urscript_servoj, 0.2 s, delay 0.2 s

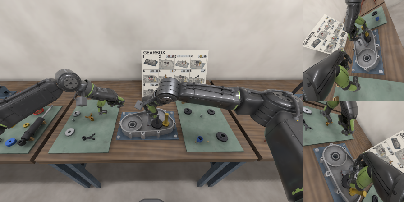R joints 84 26 -87 105 59 -69 50, 481 9 102, -4 -3 -100, 83 55 -5, 13, tips 18 27 106, 18 66 107, 6 44 65, -10 42 57, -22 42 52. L joints 72 55 -68 103 91 -64 -16, 488 181 120, 0 0 -100, -51 86 0, 29, tips 16 -16 107, 16 -77 108, 6 -43 74, -10 -40 66, -21 -39 59. Torso joints 335. Base. Head 0 43. Camera 106 1 541, 73 0 -68, 0 -100 0
servoj([1.4704, 0.4495, -1.5211, 1.8321, 1.0366, -1.1995, 0.8747]) # right
rq_move(221) # right
set_thumb([0.018, 0.027, 0.106]) # right
set_index([0.018, 0.066, 0.107]) # right
set_middle([0.006, 0.044, 0.065]) # right
set_ring([-0.010, 0.042, 0.057]) # right
set_little([-0.022, 0.042, 0.052]) # right
servoj([1.2545, 0.9651, -1.1805, 1.8028, 1.5899, -1.1084, -0.2728]) # left
rq_move(177) # left
set_thumb([0.016, -0.016, 0.107]) # left
set_index([0.016, -0.077, 0.108]) # left
set_middle([0.006, -0.043, 0.074]) # left
set_ring([-0.010, -0.040, 0.066]) # left
set_little([-0.021, -0.039, 0.059]) # left
set_torso([0.335])
set_base([0.000, 0.000, 0.0000])
set_head([-0.0007, 0.7511])

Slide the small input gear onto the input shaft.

servoj([1.4675, 0.4498, -1.5216, 1.8283, 1.0353, -1.1958, 0.8713]) # right
rq_move(231) # right
set_thumb([0.018, 0.029, 0.105]) # right
set_index([0.018, 0.062, 0.106]) # right
set_little([-0.021, 0.042, 0.052]) # right
set_middle([0.006, -0.043, 0.075]) # left
set_head([0.0012, 0.7510])
